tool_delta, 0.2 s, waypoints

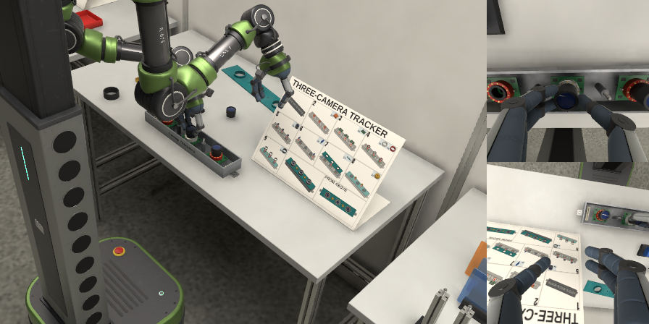R 145 852 1333, 0 100 0, -85 0 53, 51, tips 0 -35 145, 12 34 146, -12 34 147. L -90 1060 1452, -1 100 2, 62 2 -79, 27, tips 0 22 145, 12 -22 147, -12 -22 146. Base. Camera 1123, 5 63 77, 100 -8 0

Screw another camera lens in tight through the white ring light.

R500500500500500500501t500500500i500500500m500501500 L500500500498500575485t500490497i500507498m500506498 B500500500
